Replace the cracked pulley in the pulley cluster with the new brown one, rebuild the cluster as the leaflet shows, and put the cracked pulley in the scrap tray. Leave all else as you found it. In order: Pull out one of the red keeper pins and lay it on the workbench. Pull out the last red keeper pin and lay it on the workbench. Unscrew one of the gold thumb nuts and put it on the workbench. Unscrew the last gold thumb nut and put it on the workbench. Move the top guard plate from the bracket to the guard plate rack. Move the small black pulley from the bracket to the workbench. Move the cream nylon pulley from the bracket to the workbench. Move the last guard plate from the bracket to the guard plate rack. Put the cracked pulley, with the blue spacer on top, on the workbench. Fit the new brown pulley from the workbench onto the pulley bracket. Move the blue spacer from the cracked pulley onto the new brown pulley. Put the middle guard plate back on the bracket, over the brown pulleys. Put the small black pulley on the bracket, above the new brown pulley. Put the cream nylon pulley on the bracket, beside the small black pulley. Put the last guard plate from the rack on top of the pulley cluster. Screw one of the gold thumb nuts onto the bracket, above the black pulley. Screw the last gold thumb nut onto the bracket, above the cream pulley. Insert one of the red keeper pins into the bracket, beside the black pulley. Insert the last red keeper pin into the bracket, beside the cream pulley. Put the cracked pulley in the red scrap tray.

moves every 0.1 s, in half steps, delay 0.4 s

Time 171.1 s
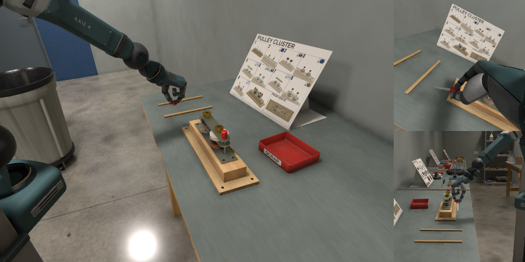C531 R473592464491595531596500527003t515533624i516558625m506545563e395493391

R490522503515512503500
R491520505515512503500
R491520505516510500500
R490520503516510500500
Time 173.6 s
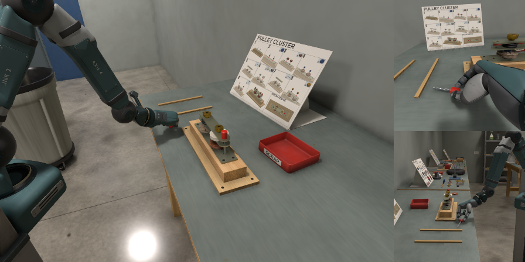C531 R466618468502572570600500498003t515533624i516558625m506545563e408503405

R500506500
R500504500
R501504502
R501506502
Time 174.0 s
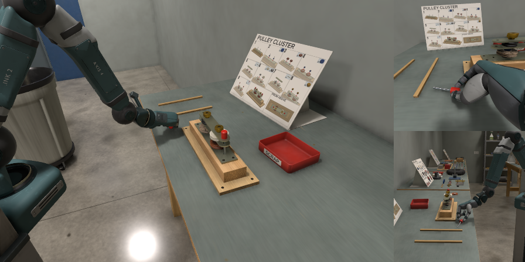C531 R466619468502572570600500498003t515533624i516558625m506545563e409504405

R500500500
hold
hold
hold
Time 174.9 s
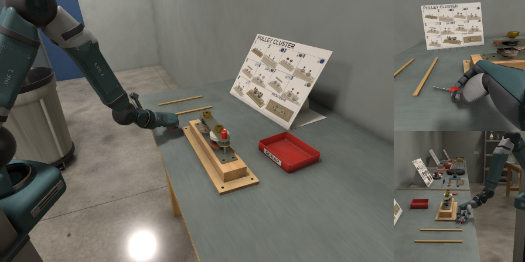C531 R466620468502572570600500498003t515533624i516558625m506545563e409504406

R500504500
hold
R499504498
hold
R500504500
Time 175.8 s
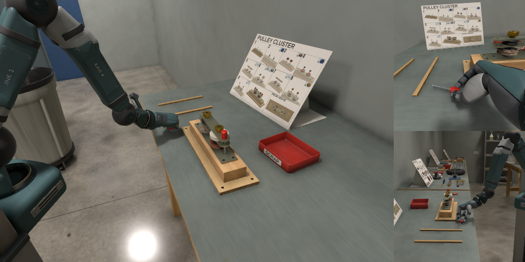C531 R466620468502571570600500498003t516533624i516558625m506545563e409504406

hold
hold
hold
Rt503521493i504479491
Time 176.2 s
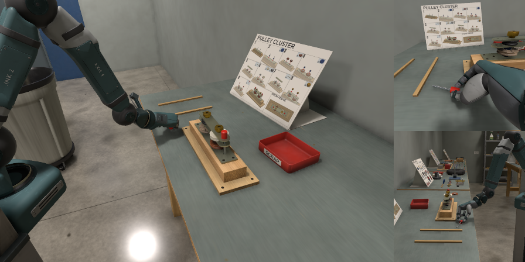C531 R466620468502572570600500498003t516533624i516558625m506545563e409504406

Rt501509498i502491497
Rt500499500i500501500
Rt500497500i500503500
Rt500496500i499504500
R501500502t500488500i499513500m500498503
Rt500490500i499513500m500498505
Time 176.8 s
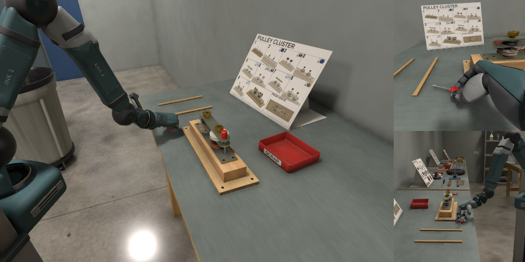C531 R466620468502572570600500498004t516533624i516558625m506545563e409504406

Rt500494500i500509500m500499508
hold
Rm500501506
hold
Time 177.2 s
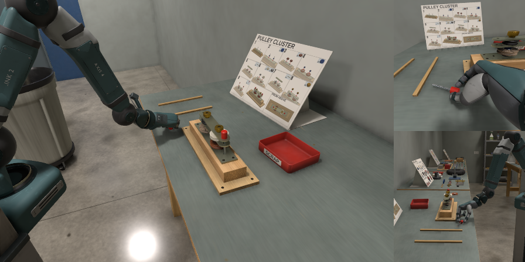C531 R466620468502572570600500498012t516527625i515564625m506544564e409504406

hold
hold
R498480497
R498458492498500501500
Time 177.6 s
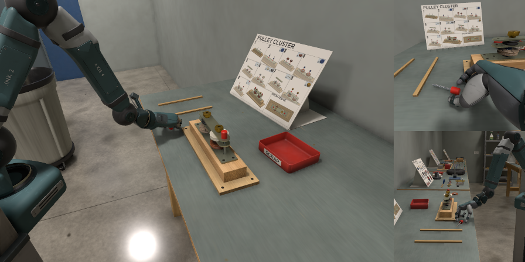C531 R466620468502572570600500498022t515521624i515573625m506543573e409504406

R497444490
R497440490497500499500
R503440485497502499500
R511438474497504499500
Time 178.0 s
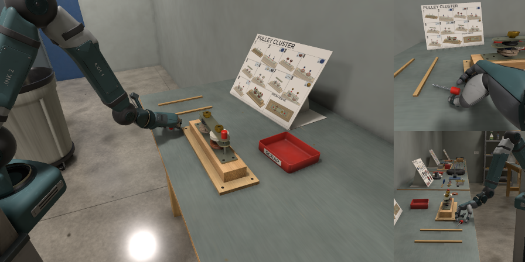C531 R466619468502572570600500498022t515521624i515573625m506544574e409504405

R521444459496508500500
R528450448497512502500
R532456441497514502500
R533456436496514500500
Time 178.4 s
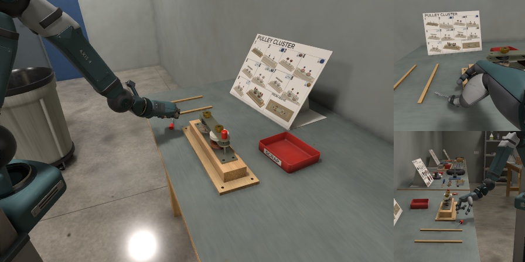C531 R466607465502573569600500497022t515521624i516573625m506544574e400497397

R536454432496514500500
R537452431496516500500
R541452429497516499500
R543458428497518499500
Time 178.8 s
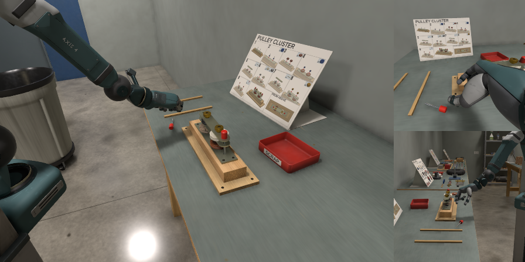C531 R471596456507574567599501490022t515521624i516573625m506544574e392492387

R547472424498520501500
R548488418498520501500
R550496417498520501500
R549498420499520498500
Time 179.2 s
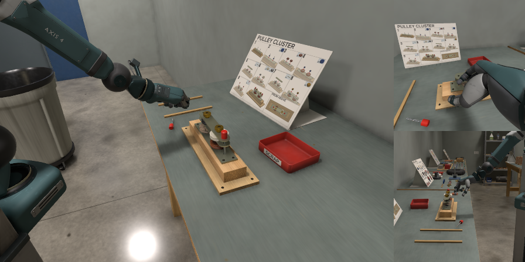C531 R480585440515576564597500478022t515521624i516573625m506544574e384490379

R546500422499520498500
R545502425500518500500
R543498428500518500500
R540498432500516500500
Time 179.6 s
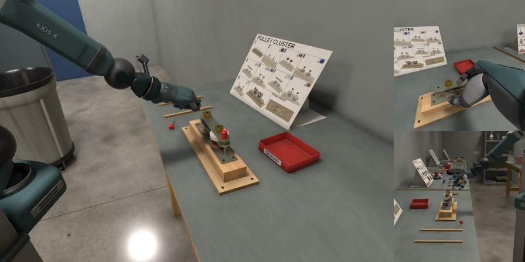C531 R489582427522576561594501466022t515521624i516573625m506544574e385490378

R537502438497514499500
R535508448497512499500
R537516459500510500500
R534522470500508500500
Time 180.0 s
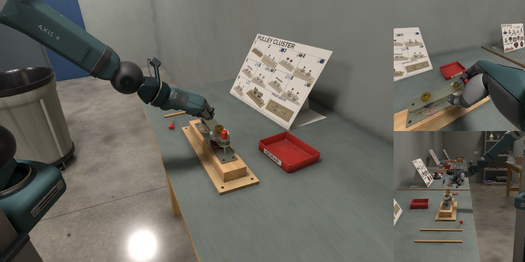C531 R498582412530576558589501454022t515521624i516573625m506544574e388490377

R523516483
hold
R500500496
hold
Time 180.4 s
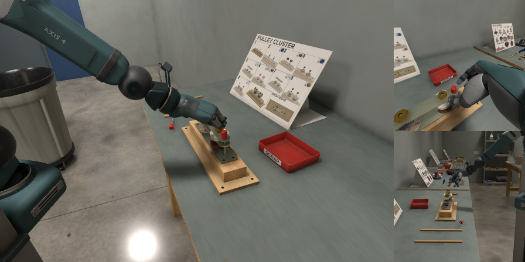C531 R506584402534576555585501447022t515521624i516573625m506544574e394491376

hold
R500500500
R501502502
R505506504
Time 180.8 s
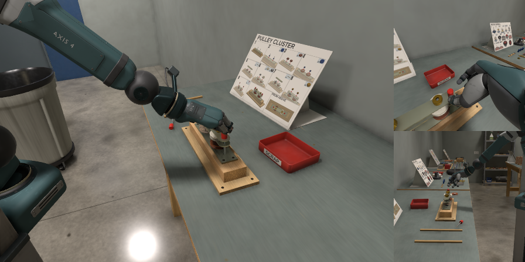C531 R509586400535576554584500445022t515521624i516573625m506544574e397492376

R507512508499498498500
R508516510
R508518510500498500500
R509518509
R509516509500498500500
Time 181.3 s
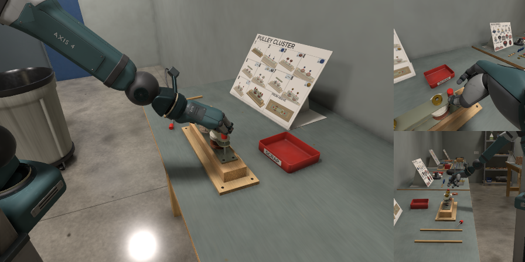C531 R509586400535576554584500445022t515521624i516573625m506544574e398492376

R508514507
R506508506
R504504503
hold
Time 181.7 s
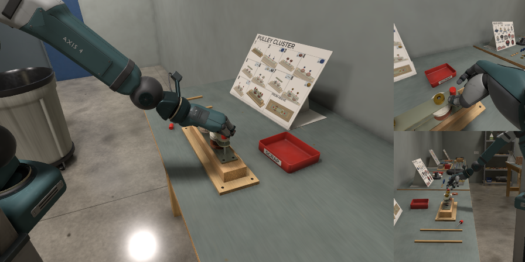C531 R511590402535576554584500446022t515521624i516573625m506544574e401494377

hold
hold
R498502501t500505500i500495500
R497502504
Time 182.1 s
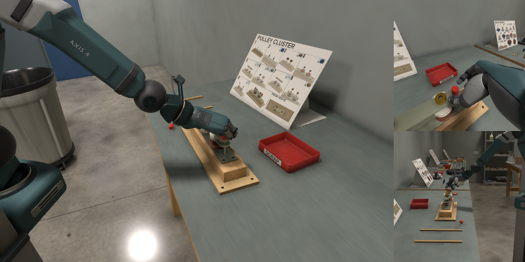C531 R512592403534576555585500447022t515521624i516573625m506544574e404495378

Rt500505500i500495500
Rt500505500i500495500
Ri500495500
Rt500504500i500495500
Rt499504500i500495500
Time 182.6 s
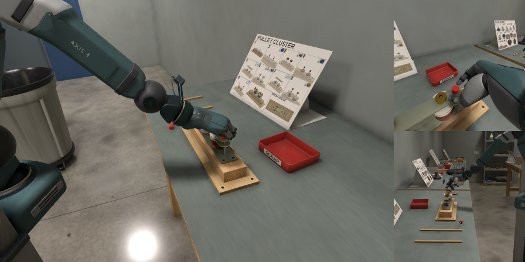C531 R512592403534576555585500447016t516525624i516569626m506544574e404495378

Rt499504500i500495500
Rt499505500i500494500
Rt500504499i500495499
Rt501514495i502486494m500500498
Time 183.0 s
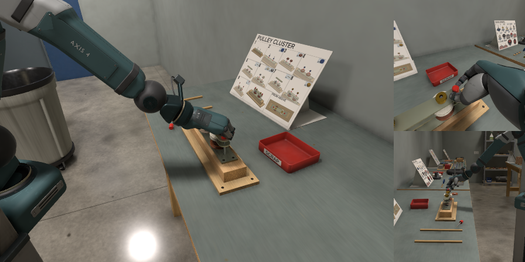C531 R512592403534576555585500447009t516530625i516563626m506544574e404495378

Rt502523491i504477490m500500497
Rt503525490i505475489
Rt503526490m500500497
Rt503525490m500500497
R500498500m500500497
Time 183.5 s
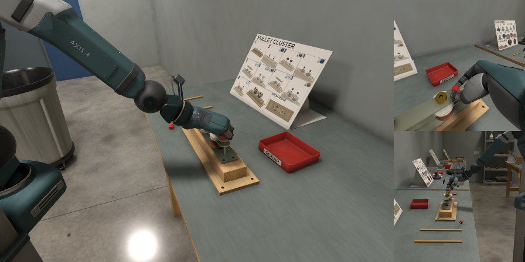C531 R512592403534576555585500447004t515533624i516559625m506544572e404495378

R501496497m500500497
R501492497
R501490497i505475489m500500497
R500486500
R498482501m500500497
R498480501
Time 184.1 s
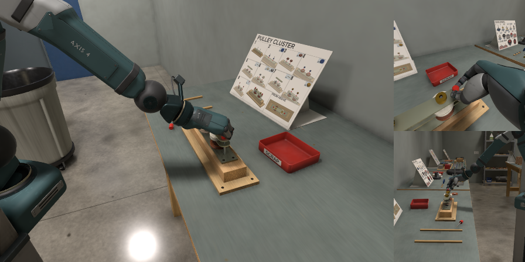C531 R512592403534577555585500447004t515533624i516559625m507544568e404495378

R500478500
R499472498t505525490m500501498
R497470499
R499472498
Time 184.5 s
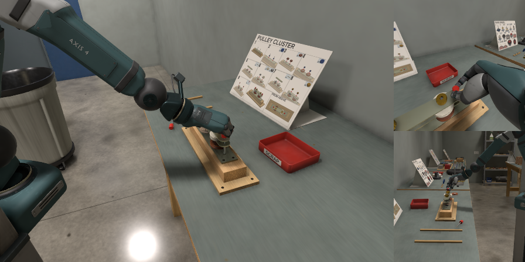C531 R512590403534577555585500447004t514533624i516559625m507544565e403494378

R500474500
R499472498
R496474500
R496478497
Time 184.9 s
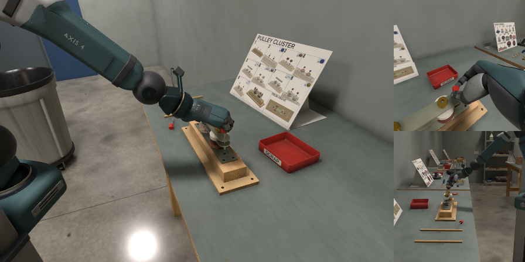C531 R512586403534576555585500447004t514533624i516559625m507545563e400493377

R500480500
R500482500
R501482502
R500480500
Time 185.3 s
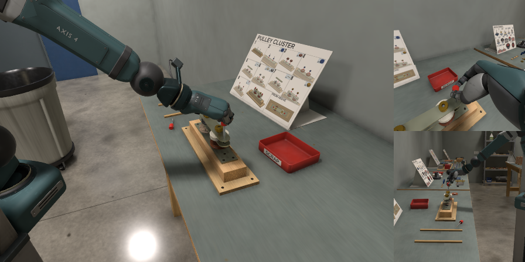C531 R512581403534576555585500447004t515533624i516559625m507545562e397492377

R502478499
R499480498
R499484498
R498488501
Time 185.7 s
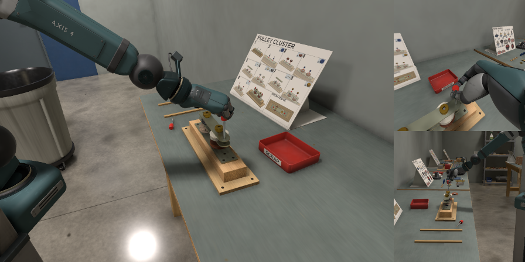C531 R512577403534576555585500447004t516533624i516559625m507545562e395492376

R498492501
hold
hold
hold
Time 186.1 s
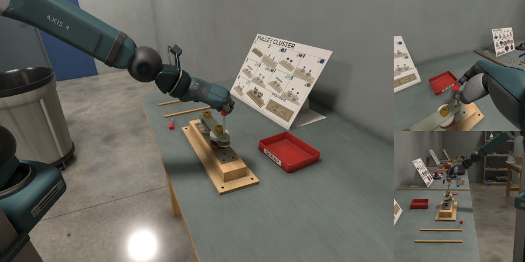C531 R512573403534576555585500447004t516533624i516559625m507545562e392491376

R500500496497498502500
R501500490493498504500
R501500486491496505500
R500502484490496508500
R500504484490496508500
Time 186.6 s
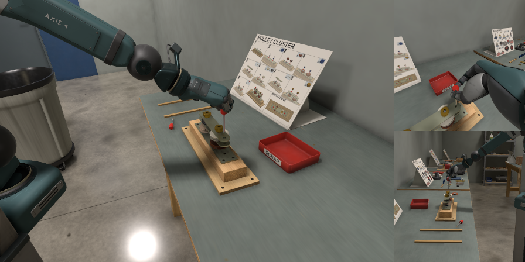C531 R512572403534577555585500447004t516533624i516559625m507545562e392491376

R502504483490494506500
R502502483490494506500
R501500481488494507500
R501500481488492507500
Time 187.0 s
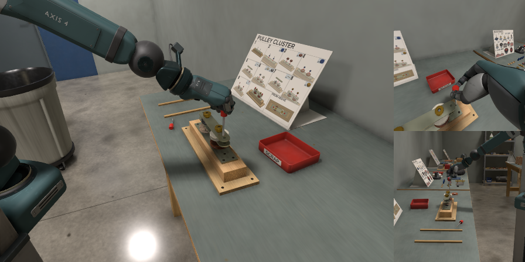C531 R512573400529581550586500449004t516533624i516559625m507545562e393491376

R503502480488492507500
R502504478486492508500
R502504478485490506500
R502502478485488506500
